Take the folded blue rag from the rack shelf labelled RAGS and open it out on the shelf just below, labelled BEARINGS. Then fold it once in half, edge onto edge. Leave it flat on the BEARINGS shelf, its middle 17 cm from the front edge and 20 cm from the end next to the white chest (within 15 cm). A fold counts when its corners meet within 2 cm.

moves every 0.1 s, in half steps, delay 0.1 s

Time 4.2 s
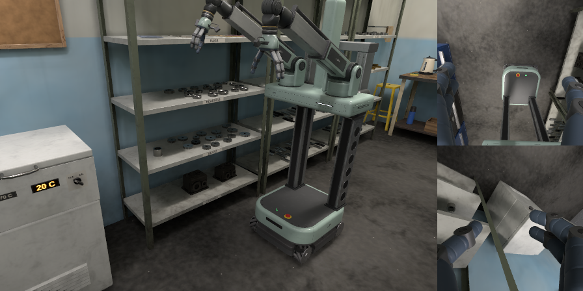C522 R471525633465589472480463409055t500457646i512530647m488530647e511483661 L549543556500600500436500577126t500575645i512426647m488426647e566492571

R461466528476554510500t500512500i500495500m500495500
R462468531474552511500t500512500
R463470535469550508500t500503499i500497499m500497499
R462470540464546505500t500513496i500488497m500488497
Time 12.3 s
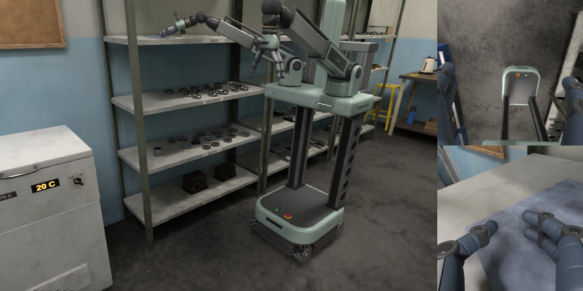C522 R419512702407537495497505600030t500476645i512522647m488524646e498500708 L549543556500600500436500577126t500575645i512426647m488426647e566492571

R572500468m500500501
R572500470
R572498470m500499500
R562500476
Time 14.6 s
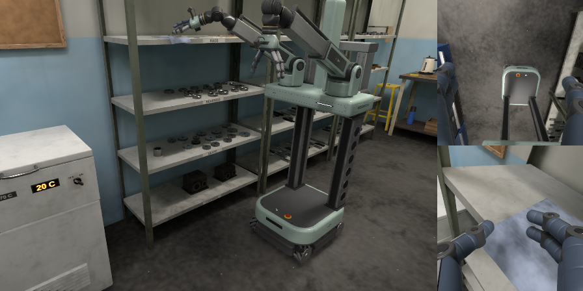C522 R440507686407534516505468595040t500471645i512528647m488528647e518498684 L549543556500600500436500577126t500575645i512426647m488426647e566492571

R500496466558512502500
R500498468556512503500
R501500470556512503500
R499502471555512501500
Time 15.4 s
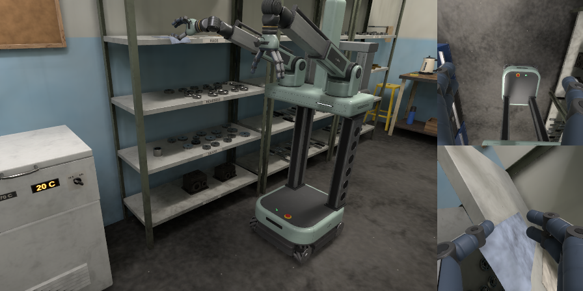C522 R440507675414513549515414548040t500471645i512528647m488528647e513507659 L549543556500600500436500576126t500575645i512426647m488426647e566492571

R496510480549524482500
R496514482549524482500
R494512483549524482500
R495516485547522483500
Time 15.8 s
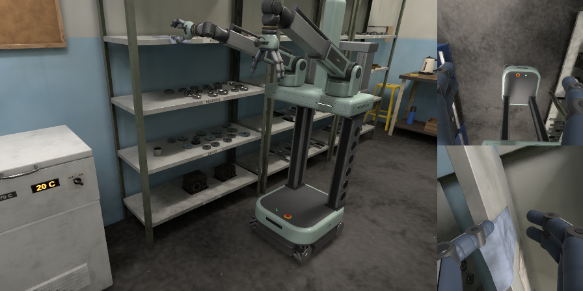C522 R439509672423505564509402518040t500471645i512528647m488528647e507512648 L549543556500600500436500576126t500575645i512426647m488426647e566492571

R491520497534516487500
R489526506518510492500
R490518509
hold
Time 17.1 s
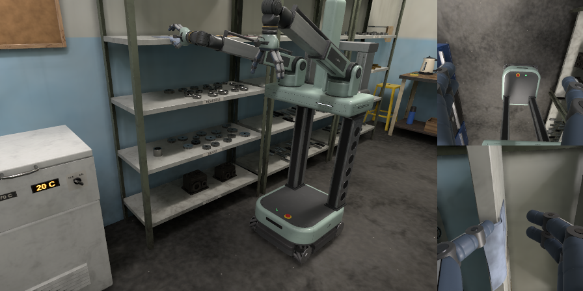C522 R437513672430497571502400498040t500471645i512528647m488528647e500521643 L549543556500600500436500576126t500575645i512426647m488426647e566492571

R496506508
R493510511
R493512511
R493512511
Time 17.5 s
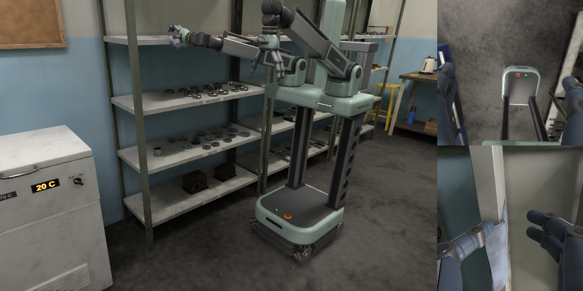C522 R436515673430497571502400498040t500471645i512528647m488528647e500522643 L549543556500600500436500576126t500575645i512426647m488426647e566492571

R495510510
R497508509
R499506509
R500504506
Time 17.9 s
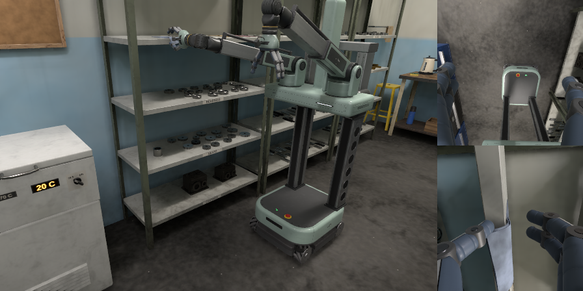C522 R435517675430497571502400498040t500471645i512528647m488528647e499524645 L549543556500600500436500576126t500575645i512426647m488426647e566492571

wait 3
R500498500
R498498501
hold
R498498501
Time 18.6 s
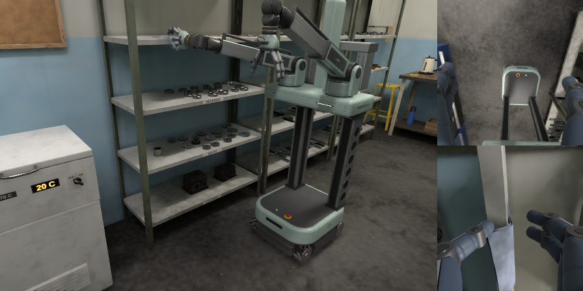C522 R435518675430497571502400498040t500471645i512528647m488528647e498524646 L549543556500600500436500577126t500575645i512426647m488426647e566492571

hold
hold
R500498500
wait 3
R503500501
R503504503
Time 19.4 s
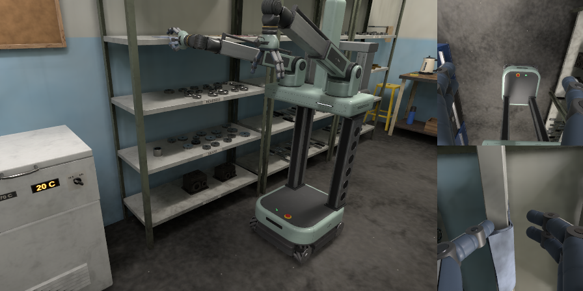C522 R434518675430497571502400498040t500471645i512528647m488528647e498524645 L549543556500600500436500576126t500575645i512426647m488426647e566492571

R506504504
R506502506
R508498506
R510496505
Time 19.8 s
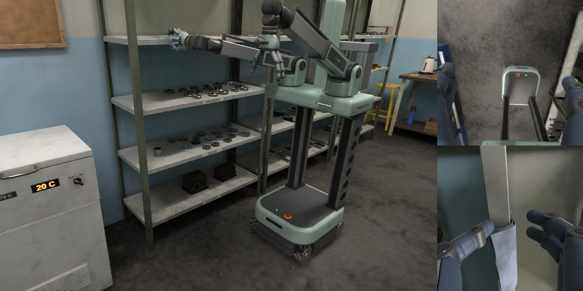C522 R435519676430497571502400498040t500471645i512528647m488528647e498525646 L549543556500600500436500576126t500575645i512426647m488426647e566492571

R512492505
R515490506
R518488509
R518486511
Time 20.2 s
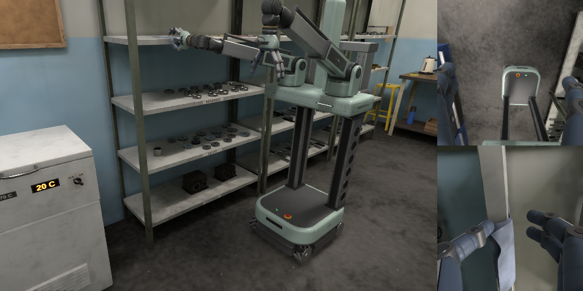C522 R437518677430497571502400498040t500471645i512528647m488528647e500525647 L549543556500600500436500576126t500575645i512426647m488426647e566492571

R514490510
hold
hold
hold
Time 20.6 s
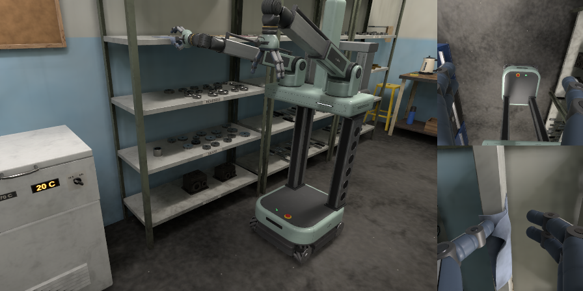C522 R439516678430497571502400498040t500471645i512528647m488528647e503523648 L549543556500600500436500576126t500575645i512426647m488426647e566492571

R500492500t500504500i500496500m500496500
R502486499t500507499i500494499m500494499
R502480499t500503500i500496500m500496500
R502480499t500509497i500492498m500492498
R500482500t500499500i500500501m500501500
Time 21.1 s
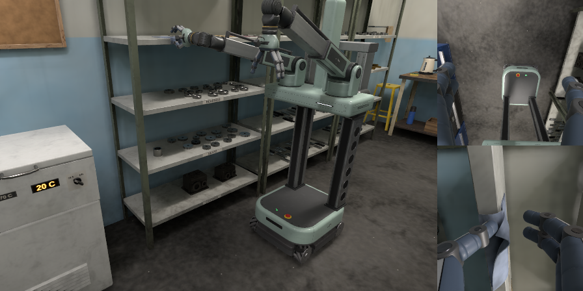C522 R439514678430497571502400498031t500476645i512524647m488524646e502522648 L549543556500600500436500576126t500575645i512426647m488426647e566492571

R501484502i500501500m500501500
hold
Rt500498501
hold
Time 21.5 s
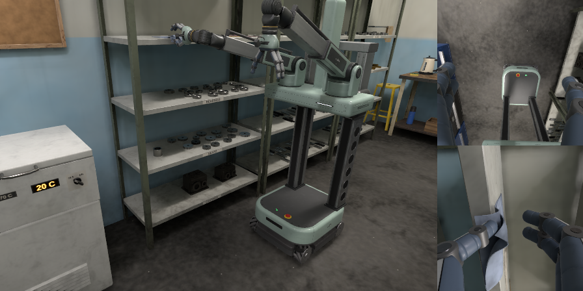C522 R439512678430497571502400498031t500475645i512524646m488523646e502520648 L549543556500600500436500576126t500575645i512426647m488426647e566492571

hold
R499498496515500487500
R496498495527500474500
R495500491537500465500
R494500494539500464500
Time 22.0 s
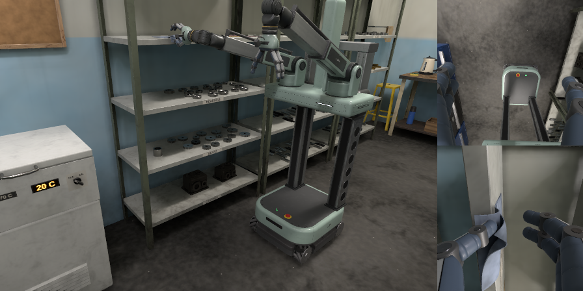C522 R439512678429497571495401491032t500475645i512524646m488523646e502520648 L549543556500600500436500576126t500575645i512426647m488426647e566492571

R494502494540500462500
R494502494540502462500
R494502494540502462500
R496504493538502462500
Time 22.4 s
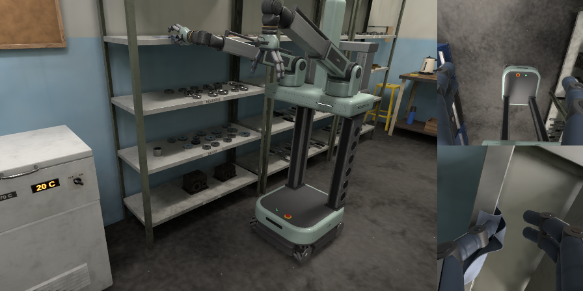C522 R437513677429496570473409468032t500475645i512524646m488523646e501521647 L549543556500600500436500576126t500575645i512426647m488426647e566492571

R496504495538502462500
R496506495538502462500
R496506495538502462500
R496506495536502463500
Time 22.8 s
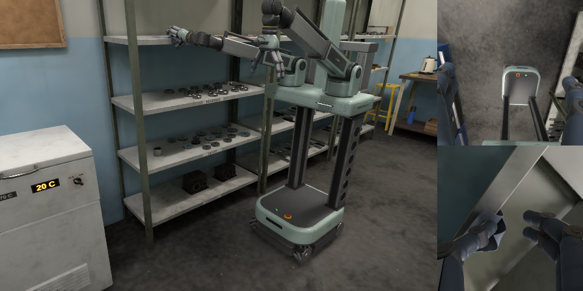C522 R436514676429496570455425451032t500475645i512524646m488523646e500522646 L549543556500600500436500576126t500575645i512426647m488426647e566492571

R497504497525502475500
R500500500513500487500
hold
hold
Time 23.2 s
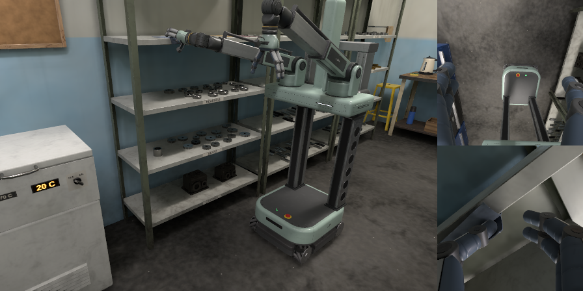C522 R436515675429496570442447438032t500475645i512524646m488523646e499523645 L549543556500600500436500576126t500575645i512426647m488426647e566492571

hold
R500498500
R503498501494500506500t500502500i500499500m500499500
R506496504479500519500t500508498i500494499m500495499
R509494508466500532500t500505500i500495500m500496500
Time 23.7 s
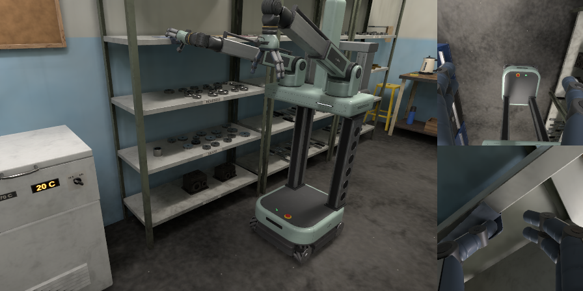C522 R436515675429496570442446439031t500475645i512524646m488523646e500522646 L549543556500600500436500576126t500575645i512426647m488426647e566492571

R509492510459500541500t500509497i500493498m500493498
R509492510457498541500t500501501i500498501m500498501
R509494510457498541500t500502500i500498500m500499500
R509496510459498541500t500511496i500491497m500492497
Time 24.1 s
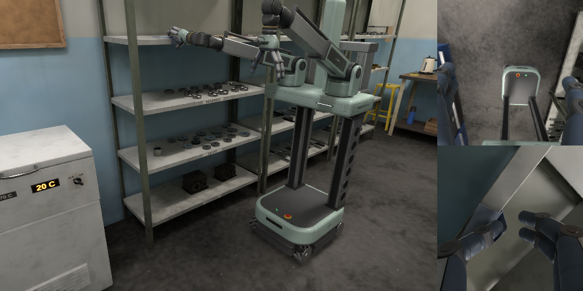C522 R437514676429497571457423453017t500483644i512518646m488518645e501522647 L549543556500600500436500576126t500575645i512426647m488426647e566492571

R509498510459498543500t500502500i500498500m500498500
R509498508466498536500t500509497i500492498m500492498
R506498504478500522500t500496502i500502501m500503501
Rt500494503i500503502m500502502
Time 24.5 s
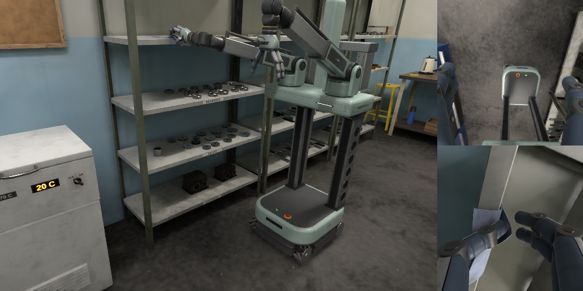C522 R439514678429497570479406474009t500488643i512514645m488514645e502522648 L549543556500600500436500576126t500575645i512426647m488426647e566492571

Rt500493503m500504502
Ri500503501
hold
hold
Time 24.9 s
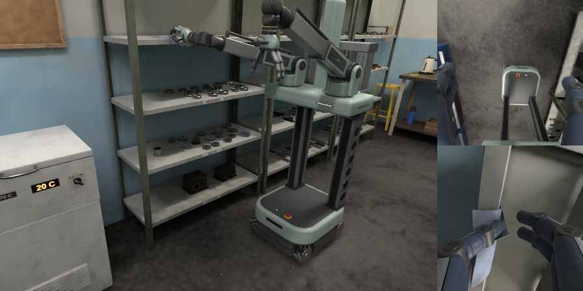C522 R439514678429497571483404479016t500483646i512516646m488516646e502521648 L549543556500600500436500576126t500575645i512426647m488426647e566492571

R497500497
R494500496t500505500i500495500m500495500
R494502496
R499504498t500505500
R502506499t500505500i500495500m500495500
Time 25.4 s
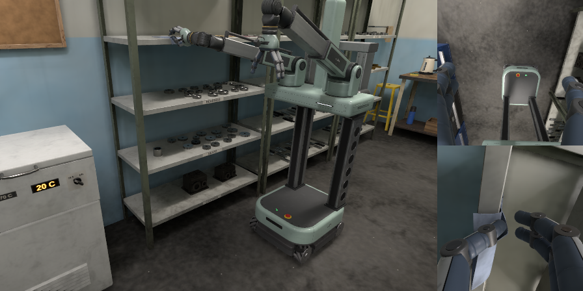C522 R438514677429497571483404478009t500487646i512513647m488513647e501522648 L549543556500600500436500576126t500575645i512426647m488426647e566492571

R503506501t500505500i500495500m500495500
R503504501t500505500i500495500m500495500
Rt500505500i500495500m500495500
Rt500505500i500495500m500495500
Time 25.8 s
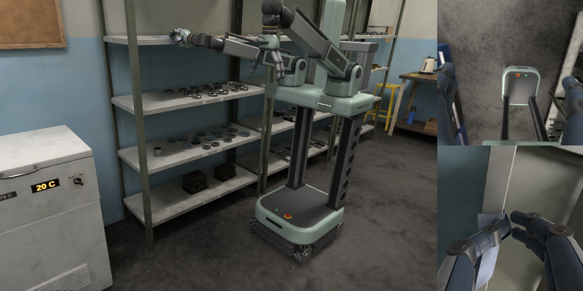C522 R438516677429497571483404478000t500492646i512508647m488508647e502523648 L549543556500600500436500576126t500575645i512426647m488426647e566492571

Rt500505500i500495500m500495500
Rt500505500i500495500m500494500
Rt500508496i500495498m500493497
Rt500521488i500484492m500482491
Rt500532478i500475485m500473484
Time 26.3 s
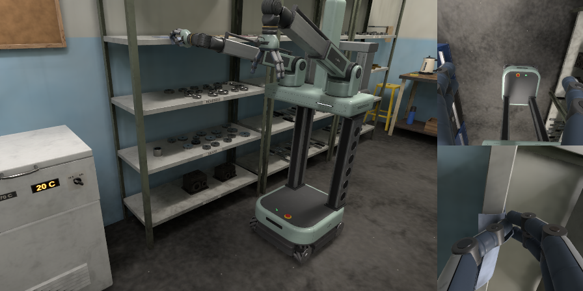C522 R438516677429497571483404478000t500494647i512504647m488506648e502523648 L549543556500600500436500576126t500575645i512426647m488426647e566492571

Rt500534476i500474484m500471483
Rt500531477
Rt500530478
R501490504
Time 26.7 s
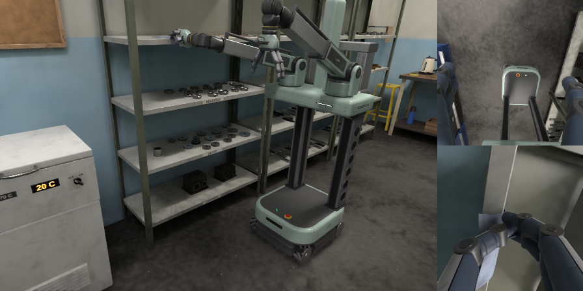C522 R438516677429497571482404478000t500499644i512497644m488503647e502523648 L549543556500600500436500576126t500575645i512426647m488426647e566492571

R499472509i500480487
R497454516498498501500
R494440519497496499500
R490430520493490498500
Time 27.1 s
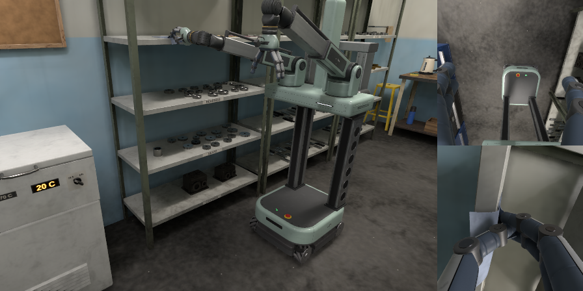C522 R438512679429497571483404479000t500499644i512497644m488503647e501520649 L549543556500600500436500576126t500575645i512426647m488426647e566492571

R486420521488482495500
R484410522483476493500
R483406525480472490500
R480404523480470490500
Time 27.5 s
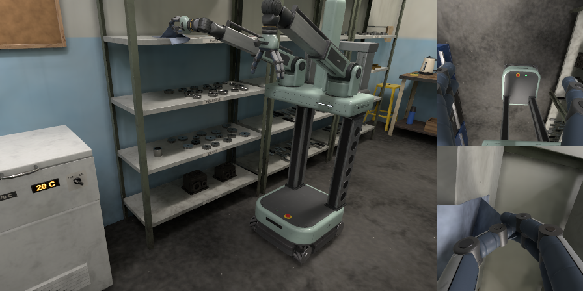C522 R435499682423503564482403483000t500499644i512497644m488503647e502506655 L549543556500600500436500576126t500575645i512426647m488426647e566492571

R480404523480470490500
R483418520483474493500
R492448513490484495500
hold
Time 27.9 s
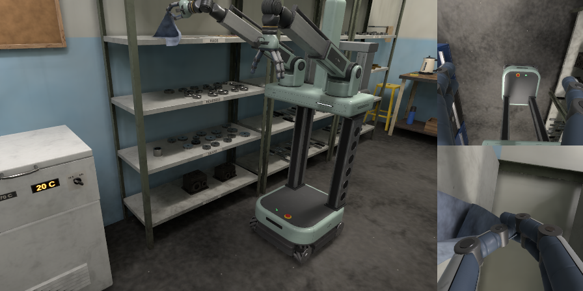C522 R431483686414515549478403492000t500501644i512496644m488503647e503486666 L549543556500600500436500576126t500575645i512426647m488426647e566492571

hold
hold
hold
hold
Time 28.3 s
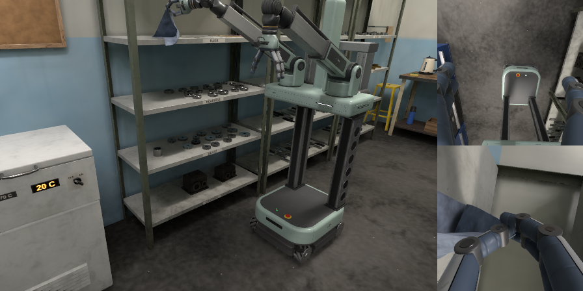C522 R431481686413517546477403493000t500501644i512496644m488503647e504483668 L549543556500600500436500576126t500575645i512426647m488426647e566492571

R500498500
hold
hold
hold
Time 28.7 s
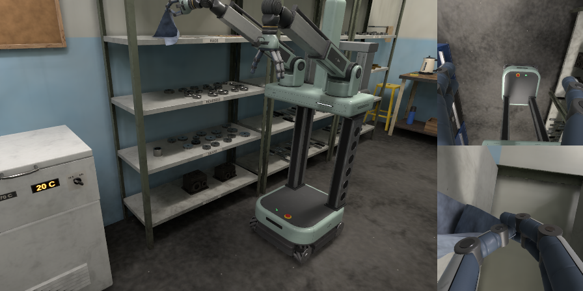C522 R431481686413517546477403493000t500501644i512496644m488503647e504483668 L549543556500600500436500576126t500575645i512426647m488426647e566492571

R504492499499498498500
R522456489498490492500
R541418478493482485500
R560396466491474480500
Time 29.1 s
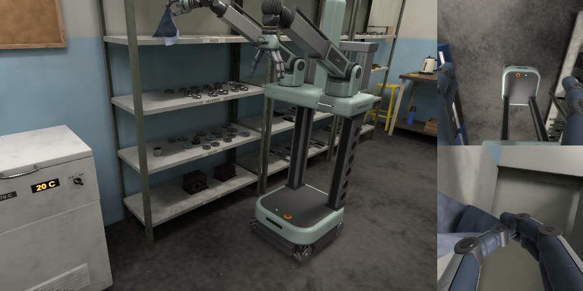C522 R431479686412519544476403493000t500501644i512496644m488503647e505480668 L549543556500600500436500576126t500575645i512426647m488426647e566492571

R569402454492470475500t500523482
R574436442493466471500t500518486i500486491m500484489
R575474432493464466500m500486491
R576508425495462464500m500485491
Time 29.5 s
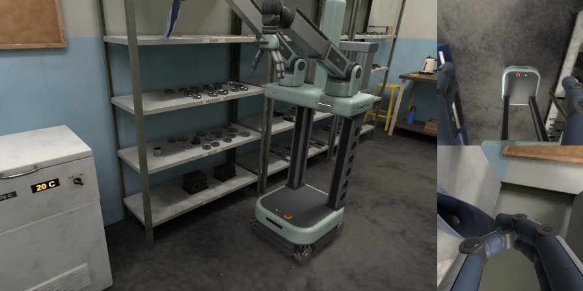C522 R441464679410531530466406493000t500510638i512491641m488492641e515459670 L549543556500600500436500576126t500575645i512426647m488426647e566492571

R576526423494462462500t500515488
R571542427496462461500m500485490
R561556434498462461500i500485491
R548574449502464460500
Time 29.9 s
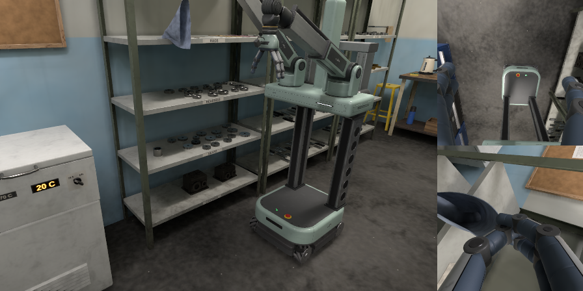C522 R456467664416553506446417485000t500512638i512492641m488492642e523452669 L549543556500600500436500577126t500575645i512426647m488426647e566492571

R536590461507466458500m500484489
R524606471511468456500
R516616478512468458500
R511622482512468458500i500485490
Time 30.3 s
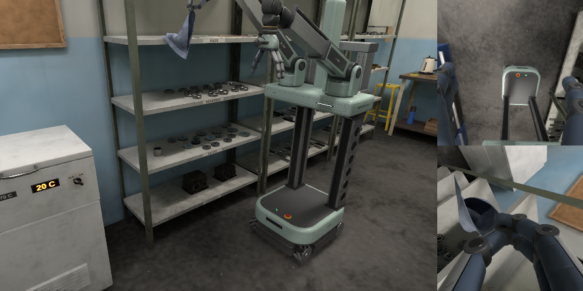C522 R463483655432573492432433469000t500512638i512492642m488492642e521455670 L549543556500600500436500576126t500575645i512426647m488426647e566492571

R507620483512468460500
R501608485517464467500
R498592486518460477500
R494578489520454489500
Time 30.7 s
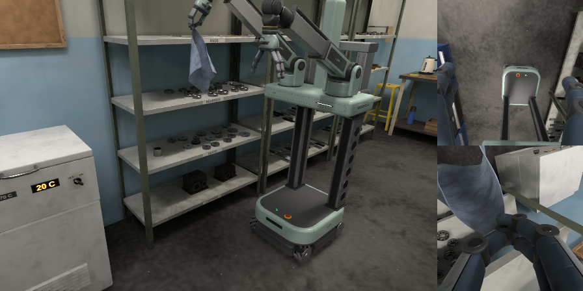C522 R465505652453587487427453450000t500512638i512492642m488492642e512466669 L549543556500600500436500576126t500575645i512426647m488426647e566492571

R491570490520452496500
R489566491519450500500
R486564490519450500500
R484564490519450500500
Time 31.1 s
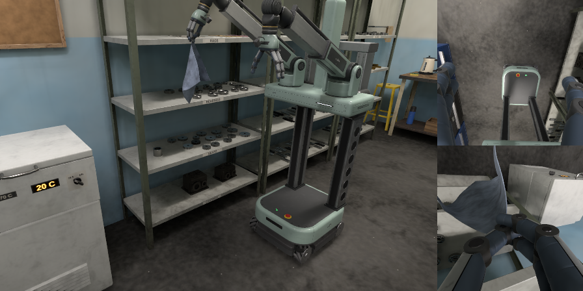C522 R464519650462591485443464426000t500512638i512491642m488492642e506476668 L549543556500600500436500576126t500575645i512426647m488426647e566492571

R484564490519450500500
R484564490520450502500
R484564490520450502500
R486564488521450501500
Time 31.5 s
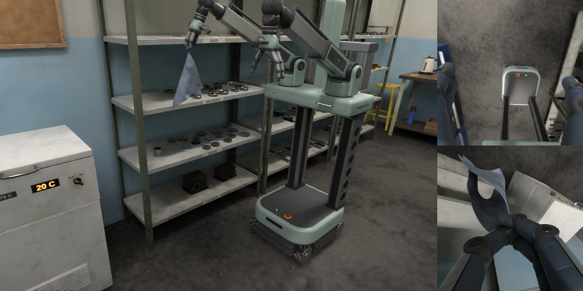C522 R461529648466593485465473410000t500512638i512491642m488492642e502486667 L549543556500600500436500576126t500575645i512426647m488426647e566492571

R486564488521450501500
R486564488520450502500
R486560490517452501500
R492540494513468500500
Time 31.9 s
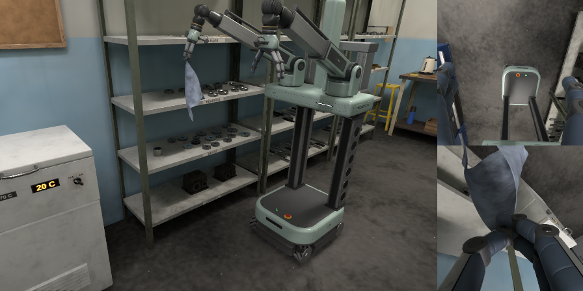C522 R458543646470594487499486401000t500512638i512491642m488491642e497495664 L549543556500600500436500577126t500575645i512426647m488426647e566492571

R495520497506484500500
hold
hold
hold
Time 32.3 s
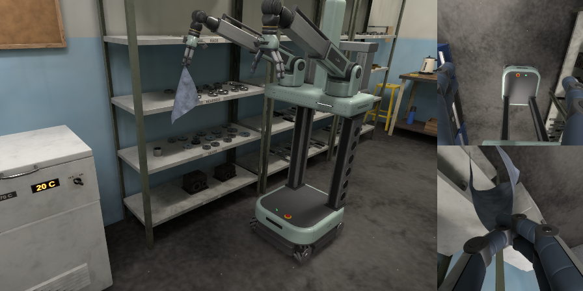C522 R457548645471595488513492401000t500512638i512491642m488491642e495499663 L549543556500600500436500576126t500575645i512426647m488426647e566492571

hold
hold
hold
hold
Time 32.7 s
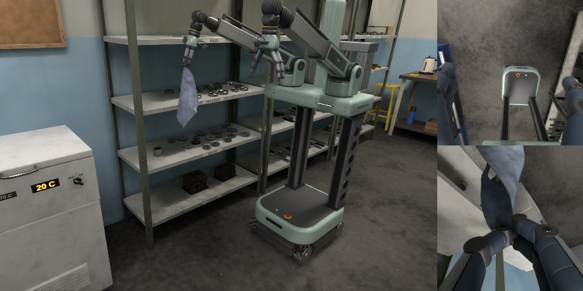C522 R457548645471595488513492401000t500512638i512491642m488491642e495499663 L549543556500600500436500576126t500575645i512426647m488426647e566492571

hold
R500500500502498499500
R492518501507484502500
R484538501512468505500
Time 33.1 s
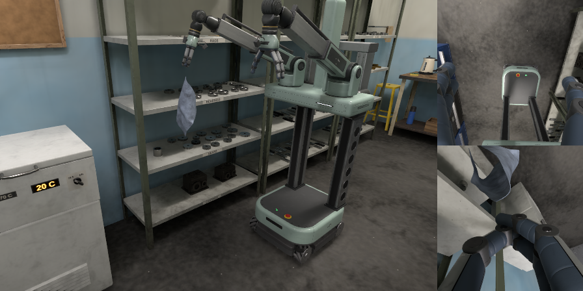C522 R457548645471595488513492401000t500512638i512491642m488491641e495499663 L549543556500600500436500576126t500575645i512426647m488426647e566492571

R478554503515456508500
R476558504516452510500t500483508i500513505m500513505
R476556504516452510500
R475556502515452508500t500484507
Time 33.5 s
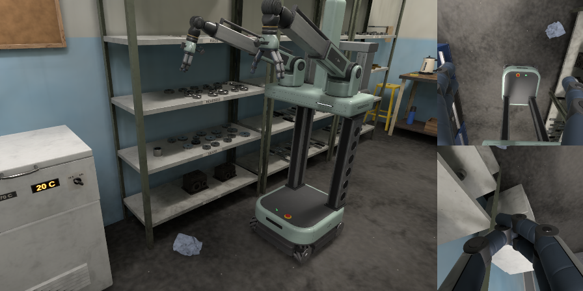C522 R453556646470595489536501407000t500511638i512492642m488492642e493506663 L549543556500600500436500576126t500575645i512426647m488426647e566492571

R475556502515452508500
R475558502515452508500m500510504
R475558502516452510500i500510504
R475556502518452509500
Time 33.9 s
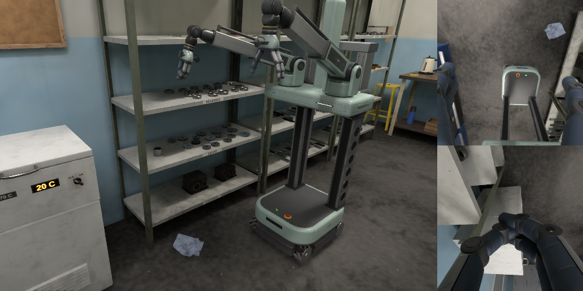C522 R449567646469595489561511422000t500509639i512495643m488494643e489516663 L549543556500600500436500576126t500575645i512426647m488426647e566492571

R476556504518452509500t500485506
R476556504518454509500
R476558504516454510500i500510505
R475556502515452508500i500511505m500511505
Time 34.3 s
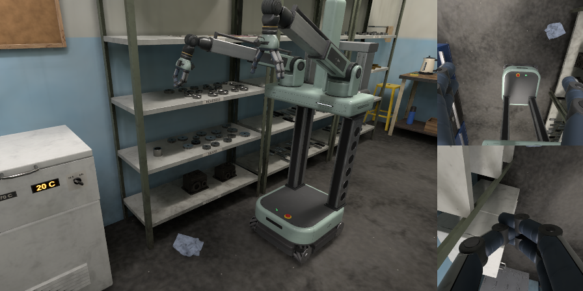C522 R444577646467594490580522444000t500509638i512494643m488494643e486525663 L549543556500600500436500576126t500575645i512426647m488426647e566492571

R475556502515452508500
R475556502516452510500t500485506
R476558504516452510500
R478554503515456508500i500512505
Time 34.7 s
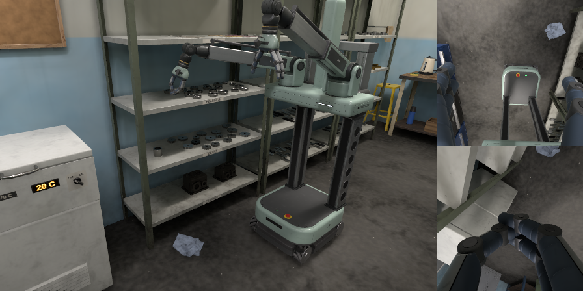C522 R439588647466593489591530472000t500508638i512494643m488494643e483534663 L549543556500600500436500576126t500575645i512426647m488426647e566492571

R484536503510470505500i500512506m500512506
R492516501505484503500
Rm500513506
R502498499t500486506i500513506
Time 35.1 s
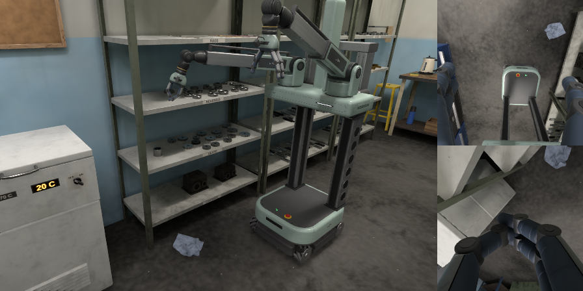C522 R436595647465593488593535494000t500507638i512493643m488493643e481541664 L549543556500600500436500576126t500575645i512426647m488426647e566492571

hold
Rt500486505m500513506
hold
Rt500486505
Rt500486505
Rt500486505
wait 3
Rt500486505
Ri500515507
Rt500486504m500515507
Rt500487504i500515507
Ri500515507m500515507
